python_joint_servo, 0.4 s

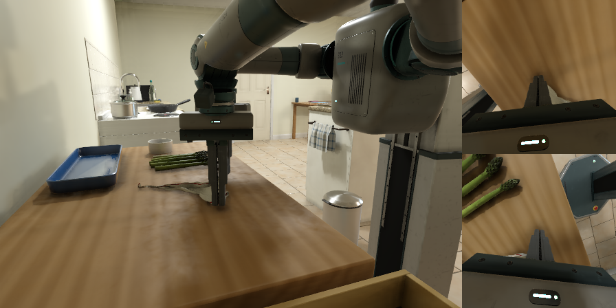R joints 93 8 -96 106 -89 83 -148, 488 73 27, 0 0 -100, -91 41 0, 2. L joints 102 49 -109 122 90 -77 -26, 514 246 23, 1 0 -100, 99 -12 1, 2. Torso joints 674. Base. Camera 539 742 235, -10 -96 -24, -99 11 -2
right.servo_j([1.619, 0.133, -1.684, 1.850, -1.558, 1.453, -2.580])
right.gripper.move(0.002)
left.servo_j([1.772, 0.860, -1.911, 2.121, 1.577, -1.342, -0.453])
left.gripper.move(0.002)
torso.move(0.674)
base.move(0.000, 0.000, 0.000)

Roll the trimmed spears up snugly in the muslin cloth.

right.gripper.move(0.003)
left.servo_j([1.777, 0.877, -1.908, 2.100, 1.592, -1.353, -0.506])
left.gripper.move(0.003)
